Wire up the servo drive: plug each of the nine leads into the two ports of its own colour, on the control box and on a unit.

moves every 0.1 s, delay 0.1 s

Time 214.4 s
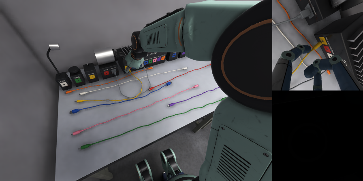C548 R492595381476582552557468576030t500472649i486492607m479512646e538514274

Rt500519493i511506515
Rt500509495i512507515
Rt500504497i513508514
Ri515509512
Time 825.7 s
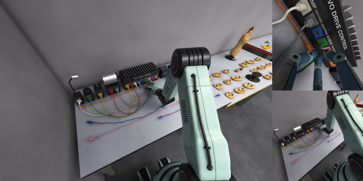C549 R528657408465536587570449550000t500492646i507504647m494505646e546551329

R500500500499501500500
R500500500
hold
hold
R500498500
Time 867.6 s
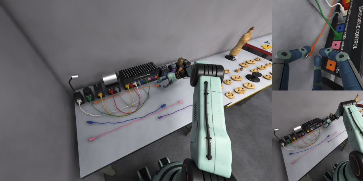C549 R551657414425564517474448582018t500473646i511506647m490506647e573571335

R499499502495501495500
R498499502494501493500
R497498502492501490500
R497497502491502488500
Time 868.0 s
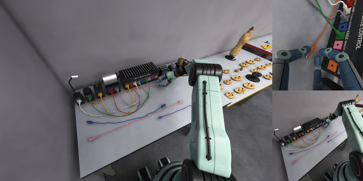C549 R551657415431571512471457586018t500473646i510506646m490506647e571571335

R497498503492504487500
R497499503492504486500
R497499503492505486500
R497499503493505486500
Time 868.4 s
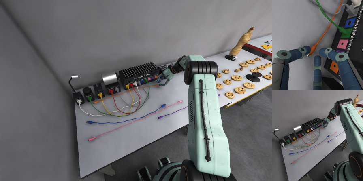C549 R550657416447584505469475592018t500473646i510506646m490506647e566568335

R497499502494506486500
R497499502495506486500
R497499502496507486500
R497499502496507486500
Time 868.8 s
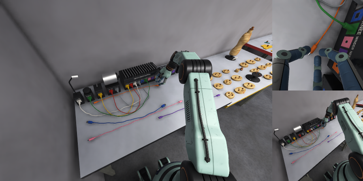C549 R549657417466594502474489596018t500473646i510506646m490506647e560567336

R497499501497507486500
R497500501498508486500
R497500502499508486500
R497501502500507487500
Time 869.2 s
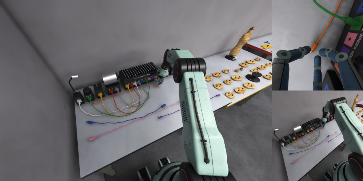C549 R549657417486599501484497599018t500473646i510506646m490506647e553565335

R497506501500505490500
R497511501499504493500
R499512501499502496500
R501509501
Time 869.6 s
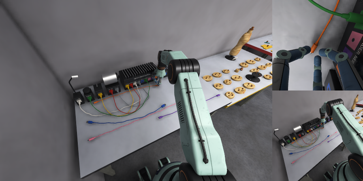C549 R548660418499600500491500600018t500473646i510506646m490506647e548566336

R501504500
hold
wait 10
R500501500
R500502499
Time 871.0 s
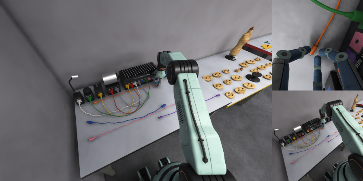C549 R548662418500600500491500600018t500473646i510506646m490506647e548568336

R500503499
R501503499499499500500
R501504499
R500505499
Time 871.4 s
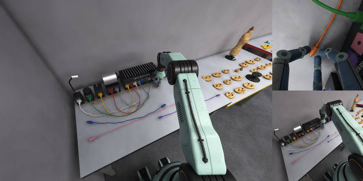C549 R548663417500600500491500600018t500473646i510506646m490506647e548568337

R500504500
R500503501
R500502500
R500502499
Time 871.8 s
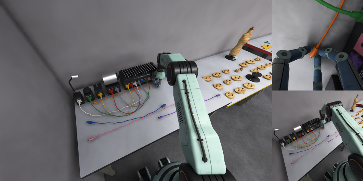C549 R549664417500600499491501600018t500473646i510506646m490506647e548570337

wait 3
Rt500502501
hold
Rm500499501
Rt500502501
Rm500499500
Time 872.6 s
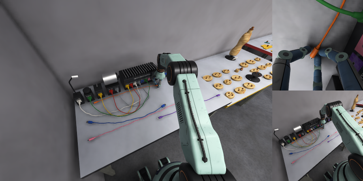C549 R549665417500600499491501600017t500475647i510506646m490506647e548569337

Rm500501500
Rt500502501m499501500
Rm500501499
Rt500503500
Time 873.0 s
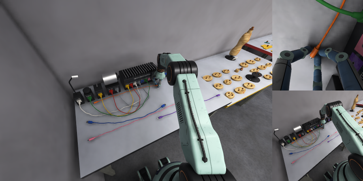C549 R549665417500600499491501600016t500476648i510506646m490506647e548569337

hold
hold
R500501501
hold
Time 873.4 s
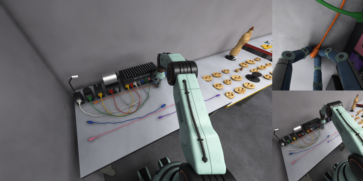C549 R549665417500600499491501600015t500478649i510506646m490506646e548569337

Rt500502500
R499500500
hold
hold
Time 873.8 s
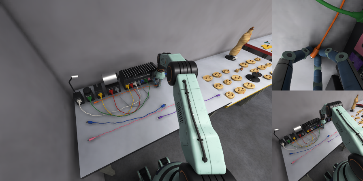C549 R549664417500600499491501600014t500479649i510506646m490506646e548569337

Rt500502500
Rt500506498
Rt500507497
Rt500507497i500499500m500499500
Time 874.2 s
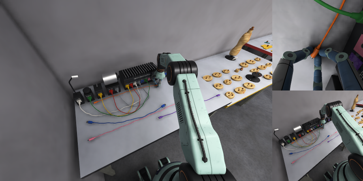C549 R548664417500600499491501600013t500481649i510506647m490507646e548569337

Rt500507497i500498500m501497500
Rt500507497i500496500m500496500
hold
Ri499496499
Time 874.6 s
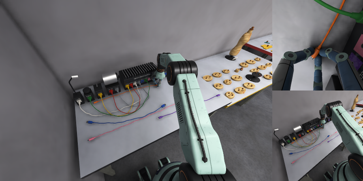C549 R548664417500600499491501600012t500483647i510507647m490507647e548569337

hold
hold
hold
R500499500
R500498500
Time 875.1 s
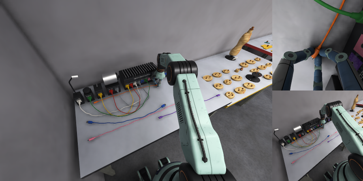C549 R548664417500600499491501600012t500483647i510507647m490507647e548569337

R500496500
R501494499
R502493499
R502494500
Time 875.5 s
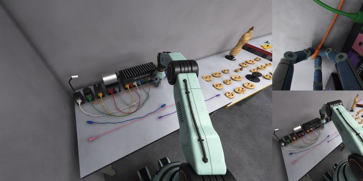C549 R549662417500600500491500600012t500483647i510507647m490507647e548568336

R501496500
hold
hold
hold
B499498500
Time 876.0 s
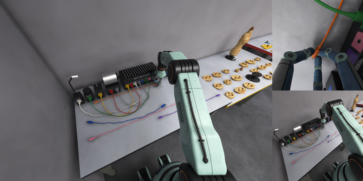C549 R549661417500600499491501600012t500483647i510507647m490507647e548567336

B498494500
B497489500
B496485500
B495481500
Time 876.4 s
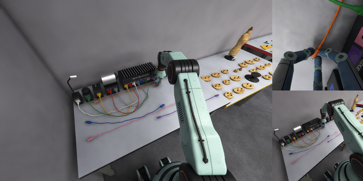C548 R551664419500600499490501600012t500483647i510507647m490507647e549570338

B493477500
B492474500
B492471500
B491468501
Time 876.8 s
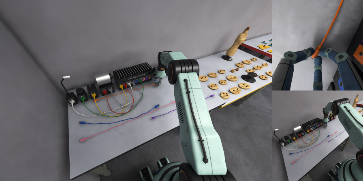C548 R550661417500600499491501600012t500483647i510507647m490507647e547567336

B491467501
B490465500
B490463500
B489463500
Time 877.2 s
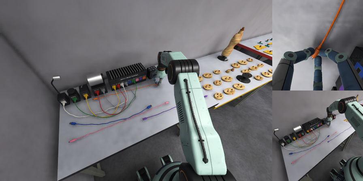C548 R547662417500600499491501600012t500483647i510507647m490507647e543568336

B489462500
B490462500
B490464500
B490466501
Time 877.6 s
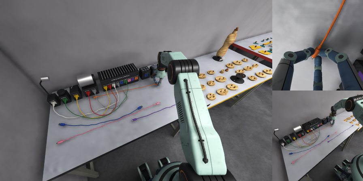C548 R555663419500600499491501600012t500483647i510507647m490507647e551569338

B491468501
B491469500
B492472500
B493475500
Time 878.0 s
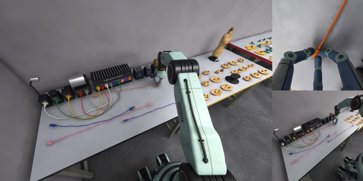C548 R550665415500600499491501600012t500483647i510507647m490507647e546571334

B494479500
B495482500
B496486500
B498491500
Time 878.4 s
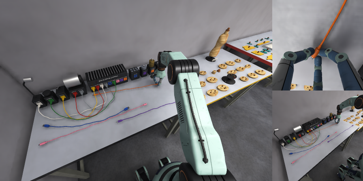C548 R552663420500600499491501600012t500483647i510507647m490507647e550569339

B499496500
hold
hold
hold
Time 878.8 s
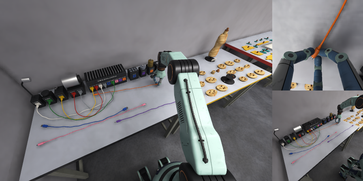C549 R549662417500600499491501600012t500483647i510507647m490507647e548568336

hold
R503500499
R506499498500501500500
R512498496500503500500
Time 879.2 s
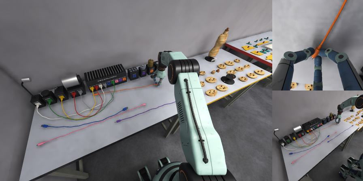C549 R550662417500600499491501600012t500483647i510507647m490507647e548568336

R517498493500504500500
R523498491500505500500
R526497489500506500500
R527497487500506500500
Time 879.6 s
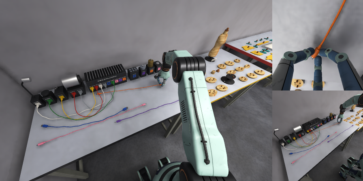C548 R558661414500600500498500600012t500483647i510507647m490507647e551565335

R527498485500506500500
R526498483500507499500
R523498481500507499500
R520498479500507500500
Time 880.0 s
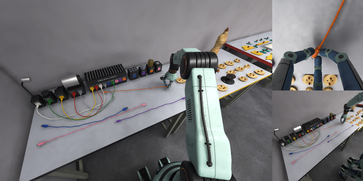C548 R570660407500600500508500600012t500483647i510507647m490507647e556558332

R519498477500508500500
R518499477500509500500
R517500477499509500500
R517500476499508500500
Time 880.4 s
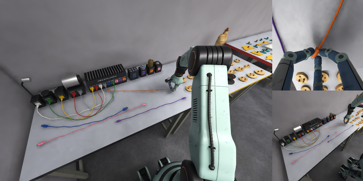C548 R578660397500600501521499598012t500483647i510507647m490507647e560550327

R517500475500508500500
R518499474500508500500
R517499473500508500500
R516500473499508500500
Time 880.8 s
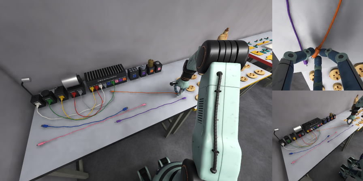C548 R586660386500600501532499595012t500483647i510507647m490507647e563544322

R515500472499507499500
R514499473500506499500
R514500473500504500500
R514500473499503500500
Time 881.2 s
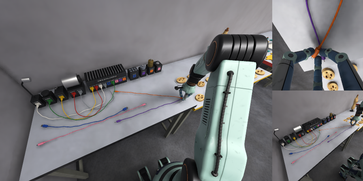C548 R592660373500600501542499591012t500483647i510507647m490507647e566538316

R513501473499503500500
R512501473500504500500
R512501474
R512500482499497500500
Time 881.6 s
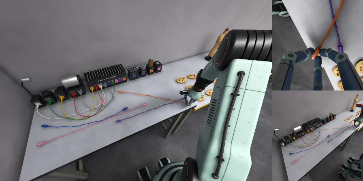C548 R598660361500600501546499589012t500483647i510507647m490507647e568533311

R511500490499491500500
R511499495500487500500
R511499498500486500500
R510499499499486500500
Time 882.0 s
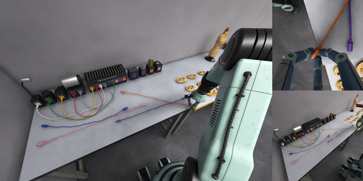C549 R603660357500600500533500594012t500483647i510507647m490507647e571532309

R508500499499486500500
R505500501500487499500
R503499502500486499500
R502499504500486500500
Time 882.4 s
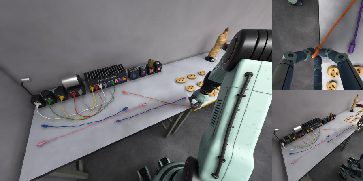C548 R606660357501600500513500599012t500483647i510507647m490507647e572533309

R502500505500486500500
R501500506500486500500
R500500506500487500500
R500501506500487500500
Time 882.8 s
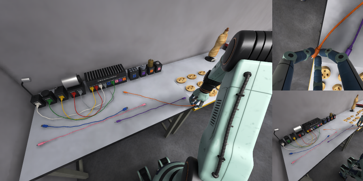C548 R607660360500600500491500600012t500483647i510507647m490507647e573534310

R499501507500486500500
R499500507500486500500
R499500507500486500500
R498500506501486500500
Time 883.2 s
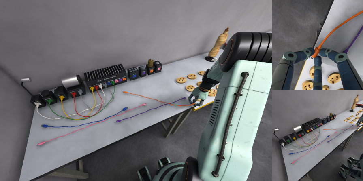C548 R606660362500600500470500595012t500483647i510507647m490507647e573535311

R497499505501487500500
R497499505500487500500
R496500506500486500500
R495500506500486500500
